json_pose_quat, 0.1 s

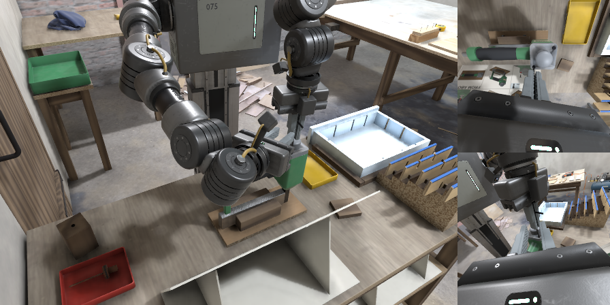R 610 -44 308, -61 78 -17, 79 62 0, 24. L 563 13 270, 0 0 -100, 7 100 0, 3. Base. Camera 1093 -322 687, -75 25 -61, 31 95 1
{"right": {"position": [0.610, -0.044, 0.308], "rotation": [0.579, -0.334, -0.688, -0.283], "gripper": 0.024}, "left": {"position": [0.563, 0.013, 0.270], "rotation": [0.001, -0.034, -0.999, 0.002], "gripper": 0.003}, "base": [0.000, 0.000, 0.000]}

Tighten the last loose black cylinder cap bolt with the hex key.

{"left": {"position": [0.562, 0.013, 0.265], "gripper": 0.000}}
